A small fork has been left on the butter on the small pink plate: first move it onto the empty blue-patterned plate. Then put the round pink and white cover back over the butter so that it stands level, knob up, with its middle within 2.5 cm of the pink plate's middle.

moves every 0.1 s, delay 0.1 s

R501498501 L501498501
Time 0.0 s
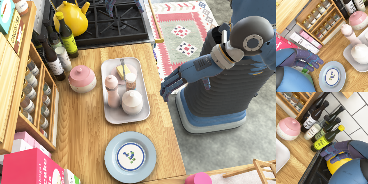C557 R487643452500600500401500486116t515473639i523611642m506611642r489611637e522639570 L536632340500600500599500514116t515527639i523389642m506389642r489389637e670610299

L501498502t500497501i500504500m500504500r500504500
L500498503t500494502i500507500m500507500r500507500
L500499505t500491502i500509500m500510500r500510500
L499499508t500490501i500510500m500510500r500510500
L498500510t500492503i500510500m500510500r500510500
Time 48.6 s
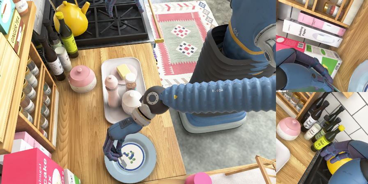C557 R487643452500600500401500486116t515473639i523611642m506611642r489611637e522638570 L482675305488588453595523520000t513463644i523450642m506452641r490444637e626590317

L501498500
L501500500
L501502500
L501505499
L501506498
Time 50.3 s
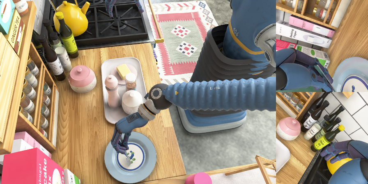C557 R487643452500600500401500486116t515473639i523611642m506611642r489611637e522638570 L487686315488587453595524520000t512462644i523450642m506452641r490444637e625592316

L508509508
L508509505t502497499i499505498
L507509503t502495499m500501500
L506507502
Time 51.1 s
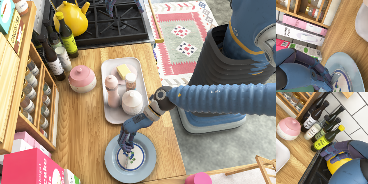C557 R487643452500600500401500486116t515473639i523611642m506611642r489611637e522638570 L492694318488587453595524520000t513462643i523450642m506452640r490444637e626595313

L503501500
hold
hold
L501498501
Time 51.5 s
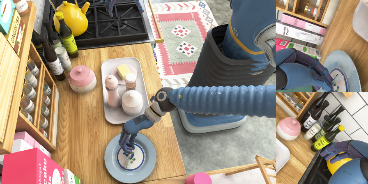C557 R487643452500600500401500486116t515473639i523611642m506611642r489611637e522638570 L492695318488587453595524520000t513462643i523450642m506452640r490444637e627596313

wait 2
L501499500
L501500500
L501501500
L500502500
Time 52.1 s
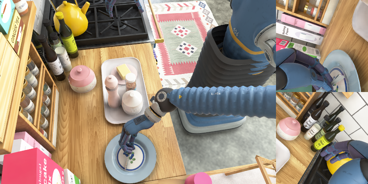C557 R487643452500600500401500486116t515473639i523611642m506611642r489611637e522638570 L492696317488587453595523520000t513462643i523449642m506452640r490444637e627597312

L500502499
L499501499
L500499500
hold
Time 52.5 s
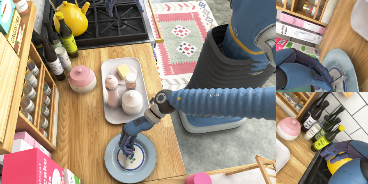C557 R487643452500600500401500486116t515473639i523611642m506611642r489611637e522638570 L492697317488587453595524520000t513462643i523449642m506452640r490444637e626598312

hold
hold
Lt500499500i499503499
Lt500501500i500501500m500501500
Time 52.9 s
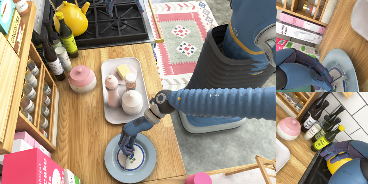C557 R487643452500600500401500486116t515473639i523611642m506611642r489611637e522638570 L492697317488587453595524520000t513462643i523449642m506452640r490444637e626598312

Li500499500m500499500r500499500
Lm500498500
Lt501500500i500499499m500498500r500498500
Lt500501500i500499499m500498500r500498500
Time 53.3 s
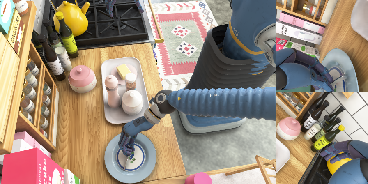C557 R487643452500600500401500486116t515473639i523611642m506611642r489611637e522638570 L492697317488587453595524520000t513464643i524448642m506451640r490443637e626598312

Lt500505501i500495500m500494501r500495500
Lt500513501i500491500m500488501r500492500
Lt501514501i499490500m500483502r500490500
Lt501511500i499492500r500491500
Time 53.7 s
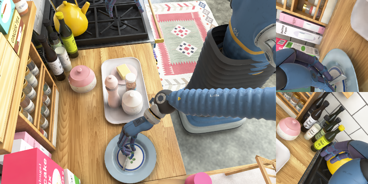C557 R487643452500600500401500486116t515473639i523611642m506611642r489611637e522638570 L492697317488588453595523520012t513470644i524442642m506444641r490437637e626598312

Lt501506500i500496500m500496501r500495500
Li500500501m500502500r500499500
Li500502500m500503500r500502500
Lm500502500r500503500
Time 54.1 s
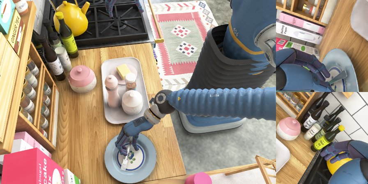C557 R487643452500600500401500486116t515473639i523611642m506611642r489611637e522638570 L492697317488588453595523520031t515480644i523435642m506434642r489429637e626598312

Lr500503500
Lr500503500
hold
L501497501r500502500
L501494501r500502500
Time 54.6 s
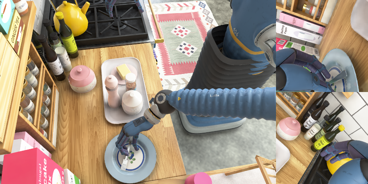C557 R487643452500600500401500486116t515473639i523611642m506611642r489611637e522638570 L492697317488588453595523520030t515481644i523436642m506436642r490433637e626598312

L501490501
L502484501
L504479503e503490506
L505474505
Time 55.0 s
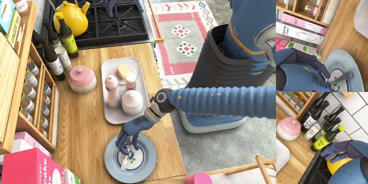C557 R487643452500600500401500486116t515473639i523611642m506611642r489611637e522638570 L492694316488588453595524520030t515481644i523437642m506436642r490435637e627596312

L506470505501500500500
L506467504504499499500
L508465504507499498500
L511462506508499498500
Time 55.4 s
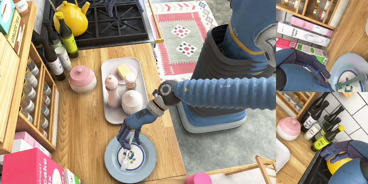C557 R487643452500600500401500486116t515473639i523611642m506611642r489611637e522638570 L494683318489589455595523521030t515481644i523437642m506436642r490435637e633591315

L514461507508498498500
L515461507507498498500
L516463507507499498500
L516466507507499498500
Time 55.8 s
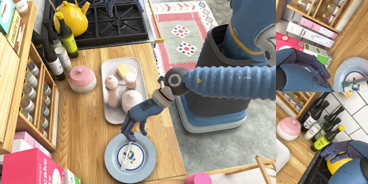C557 R487643452500600500401500486116t515473639i523611642m506611642r489611637e522638570 L500668321492594466595517525030t515481644i523437642m506436642r490435637e642586316

L515469506507498498500
L514471507506499498500
L513475507505499498500
L511481506504499499500
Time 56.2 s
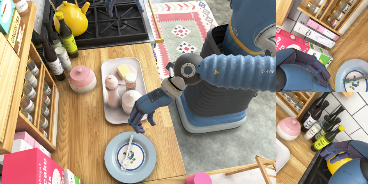C557 R487643452500600500401500486116t515473639i523611642m506611642r489611637e522638570 L506655324495597475595512528030t515481644i523437642m506436642r490435637e651585315

L509486505503499499500
L506490503502500499500
L504493502
L502496502501500500500
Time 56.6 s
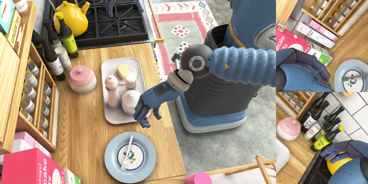C557 R487643452500600500401500486116t515473639i523611642m506611642r489611637e522638570 L510649326497598480595509529030t515481644i523437642m506436642r490435637e654586314

hold
hold
L501498501
Re501496500
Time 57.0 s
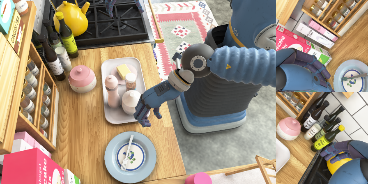C557 R487643452500600500401500486116t515473639i523611642m506611642r489611637e522638570 L510649326497598481595509530030t515481644i523437642m506436642r490435637e655586314

Re505484504 Le495497503
Re508476507
Re510472508
Re510474507
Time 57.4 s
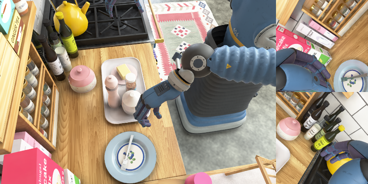C557 R487643452500600501401500486116t515473639i523611642m506611642r489612637e524632572 L510649326497598481595509530030t515481644i523437642m506436642r490435637e655585315

R501498501e510475505
Re506484501
hold
hold
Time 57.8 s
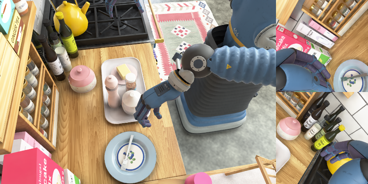C557 R487643452500600501401500486116t515473639i523611642m506611642r489612637e528622575 L510649326497598481595509530030t515481644i523437642m506436642r490435637e655585315

hold
hold
hold
Rt500498499i500503498m500501499
Rt500491495i500511494m500507496r500504498
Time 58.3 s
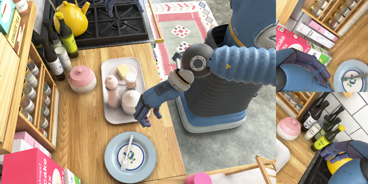C557 R487643452500600500401500486116t515473639i523611642m506611642r489612637e528621575 L510649326497598481595509530030t515481644i523437642m506436642r490435637e655585315

Rt500484489i500518488m500514491r500511494
Rt500483487i500517487m500514490r500518488
Rt501488490i500513489m500515488r500513490
Rt500494494i500507495m500511492r500512490
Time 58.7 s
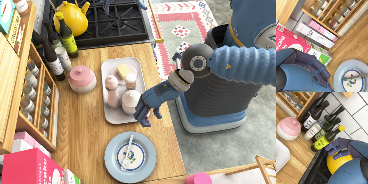C557 R487643452500600500401500486116t515454626i523630628m506626632r489627628e528621575 L510649326497598481595509530030t515481644i523437642m506436642r490435637e655585315

hold
hold
R499498500t500500501i500498501m500499501r500499501
R498498498t500503504i500494504m500495504r500495504
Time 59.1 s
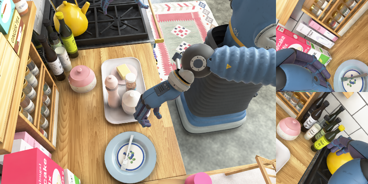C557 R487643452500600500401500486116t515451622i523635625m506635625r489635621e528621575 L510649326497598481595509530030t515481644i523437642m506436642r490435637e655585315

R495499494500499501500t500504504i500494504m500495504r500495504
R492499491499498502500t500504504i500495504m500495504r500495504
R489499487499497502500t500503503i500496503m500496503r500496503
R486500484499497502500i500497503
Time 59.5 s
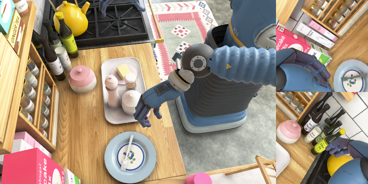C557 R483643449499600500401499484116t515455627i523628630m506629630r489629626e527622573 L510649326497598481595509530030t515481644i523437642m506436642r490435637e655585315

R483501480499496503500t500500499i500499500m500499500r500499501
R480501478499496503500t500506504i500496502m500497501
R477501476499495503500t500500501i500501500m500501500
R476502474498495504500t500503502i500498501m500499500
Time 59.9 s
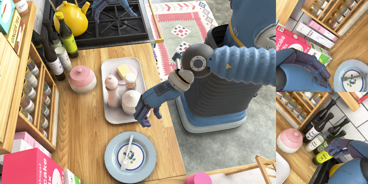C557 R475644439496600499403496478116t515459630i523624633m506625632r489627627e525623565 L510649326497598481595509530030t515481644i523437642m506436642r490435637e655585315

R474504473498495505500t500498498i500502499m500501500
R473506472498494505500t500499499i500501500
R472509473498494504500
R472512474498494505500
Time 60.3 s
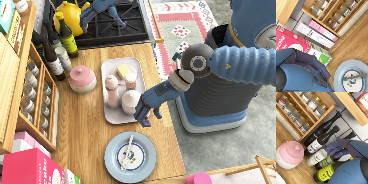C557 R463647427490599497405490470116t515458629i523626632m506627632r489627627e522625554 L510649326497598481595509530030t515481644i523437642m506436642r490435637e655585315

R471514472498494505500
R471516472498494505500
R472519473498494505500
R475522475498494505500
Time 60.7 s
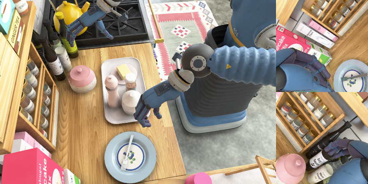C557 R450654414485599494409484462116t515457629i523626632m506627632r489627627e520631543 L510649326497598481595509530030t515481644i523437642m506436642r490435637e655585315

R478525480498495504500
R481525484497495504500
R485526487498496504500
R488526489
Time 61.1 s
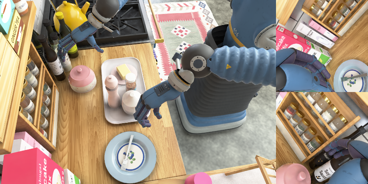C557 R440665405480598490413478455116t515457629i523626632m506627632r489627627e518639535 L510649326497598481595509530030t515481644i523437642m506436642r490435637e655585315

R491525491499499501500
R493521494
R497517496
R498513498
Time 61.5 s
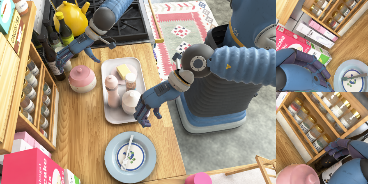C557 R436676401479597489414477454116t515457629i523626632m506627632r489627627e517645531 L510649326497598481595509530030t515481644i523437642m506436642r490435637e655585315

R500508500
R501505501
hold
hold
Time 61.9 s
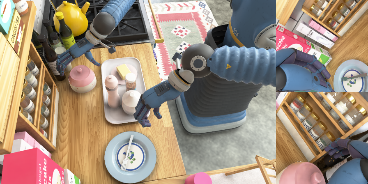C557 R435680400479597489414476454116t515457629i523626632m506627632r489627627e517647531 L510649326497598481595509530030t515481644i523437642m506436642r490435637e655585315

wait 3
R501497503
R502496503
hold
hold
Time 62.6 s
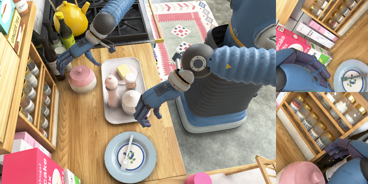C557 R435680401479597489414476454116t515457629i523626632m506627632r489627627e517647531 L510649326497598481595509530030t515481644i523437642m506436642r490435637e655585315

hold
R501499501t500501502i500498502m500498502r500498502
R501501501500499500500t500504503i500498501r500496503
R500504501500498500500t500507504i500494502m500497501
R500507502500497501500t500501500i500498501m500498501r500499501
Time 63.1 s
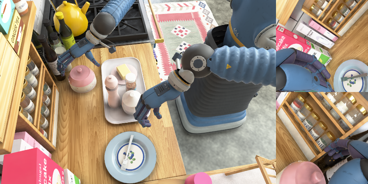C557 R435680400479597489415476453116t515460632i523624634m506625634r490624630e516648531 L510649326497598481595509530030t515481644i523437642m506436642r490435637e655585315

R501509502500496501500t500501500i500499500r500499501
R501511501500496500500t500508505i500495502m500496501
R502512501500496500500t500518509i499489503m500494501
R502513501500495500500t499517507i499490503m500494501
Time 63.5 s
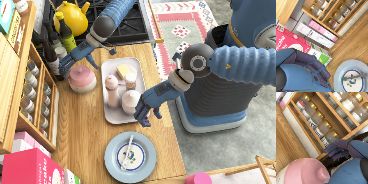C557 R435685400479597488418476449116t515468636i523618636m506621635r490623631e516651533 L510649326497598481595509530030t515481644i523437642m506436642r490435637e655585315

R502513501499496500500t500493496i500503501m500499503r500497502
R501513502499497500500t500483492i501510498m500505500r500500499
R500512502r500501499
R500511502
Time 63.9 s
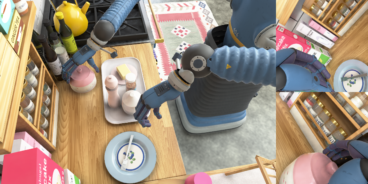C557 R436692400480597486421476444116t515464634i523620636m506621636r490622631e516655535 L510649326497598481595509530030t515481644i523437642m506436642r490435637e655585315

R500509501
R501508501
R501505501
R501502502
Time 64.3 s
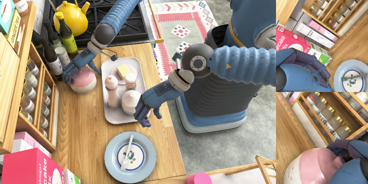C557 R435697400480597486421476444116t515461633i523622636m506623635r490623631e515657535 L510649326497598481595509530030t515481644i523437642m506436642r490435637e655585315

hold
R501498501
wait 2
R500499501501500499500
R500500500502500498500
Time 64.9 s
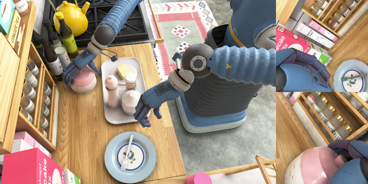C557 R435697401480597486421476444116t515461633i523622636m506623635r490623631e515658535 L510649326497598481595509530030t515481644i523437642m506436642r490435637e655585315

R500500500502500497500
R501500500
hold
R501499501
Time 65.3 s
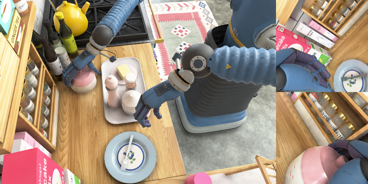C557 R435698400483598489420480444116t515461633i523622636m506623635r490623631e515658533 L510649326497598481595509530030t515481644i523437642m506436642r490435637e655585315

hold
hold
Rt500501500i500498501m500498501r500499501
Rt500505502i500495503m500494503r500495503
Rt500508504i500492505m500491505r500492505
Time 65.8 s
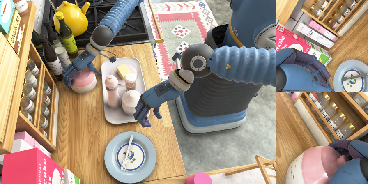C557 R435698400483598489420480444116t515462632i523621636m506621636r490622631e515658533 L510649326497598481595509530030t515481644i523437642m506436642r490435637e655585315

Rt500497498i500490505m500490505r500490505
Ri500489503m500494502r500490503
R501498501500500499500t500500501i500499500m500500499r500497502
Rt500517509i499498500m500500499
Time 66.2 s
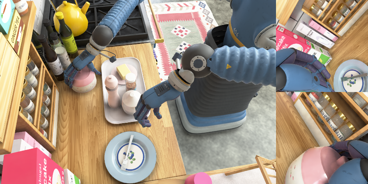C557 R435698400483598489420480444116t515460631i523611641m506612641r490610637e515658533 L510649326497598481595509530030t515481644i523437642m506436642r490435637e655585315

Rt500528512i499492501m500494500
Rt500520508i499484503m500492501
Rt500518506i499475504m500483503r500494501
Rt500520505
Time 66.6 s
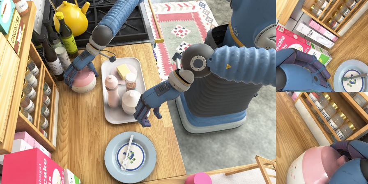C557 R435698400484598489420481444116t515474639i523612640m506614640r490612638e515658532 L510649326497598481595509530030t515481644i523437642m506436642r490435637e655585315

hold
Rr500496500
hold
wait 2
Rt498514503r501494501
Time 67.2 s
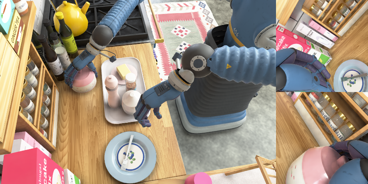C557 R435698400484598488420480444116t516480641i523611641m506613641r489610638e515658533 L510649326497598481595509530030t515481644i523437642m506436642r490435637e655585315

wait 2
R500498502t497513502
R500497502
R500494501
R501491501t497511502m501484501
R502489501
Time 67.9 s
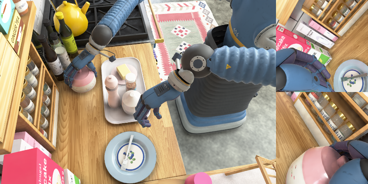C557 R435698400484598489420480444116t516481641i524611641m506613641r490610638e515657532 L510649326497598481595509530030t515481644i523437642m506436642r490435637e655585315

R502488501
R502488501t497510502
R502490501
R502493501
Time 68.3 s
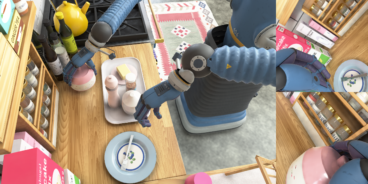C557 R435694400484598489420480444116t515480641i524611641m506613641r490611638e516655532 L510649326497598481595509530030t515481644i523437642m506436642r490435637e655585315

R501494501
hold
hold
hold
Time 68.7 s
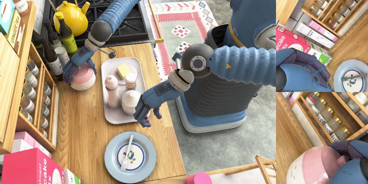C557 R435693400484598489420481444116t515480641i524611641m506613641r490611638e516655532 L510649326497598481595509530030t515481644i523437642m506436642r490435637e655585315

R502495502t497510502i498476504r500492502
R503493502
R505489502i498473504
R507487503
R511486504i498475503
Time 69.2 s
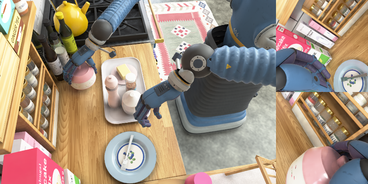C557 R436691400484598489420481444116t515480641i524611642m506613642r489610639e516654533 L510649326497598481595509530030t515481644i523437642m506436642r490435637e655585315

R516487505
R520487506
R523487508
R527487508
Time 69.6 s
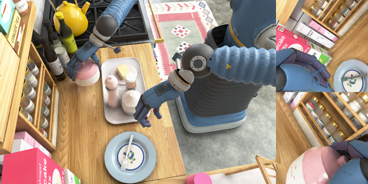C557 R442686402484598489420480444116t515480641i524611642m506613642r489610639e516651537 L510649326497598481595509530030t515481644i523437642m506436642r490435637e655585315

R529487509
R532489509
R533491509
R534493509
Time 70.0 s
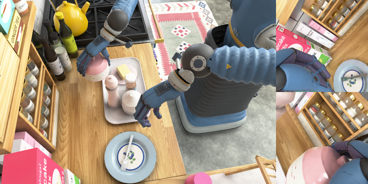C557 R454682405484598488420480444116t515480641i524611642m506613642r489610639e516647544 L510649326497598481595509530030t515481644i523437642m506436642r490435637e655585315

R533495508
R532496508
R532497507t498510502i497474503r501492501
R531498508
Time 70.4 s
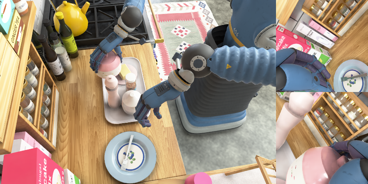C557 R468681408484598488420480444116t515480641i524611642m506613642r489610639e517645550 L510649326497598481595509530030t515481644i523437642m506436642r490435637e655585315

R529500507
R524503506i498475503
R518506506
R513507505
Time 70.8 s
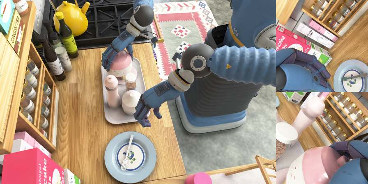C557 R480682411484598488420480444116t515480641i523611642m506613642r489610639e518645554 L510649326497598481595509530030t515481644i523437642m506436642r490435637e655585315

R510507503
R507505501
R504503501
hold
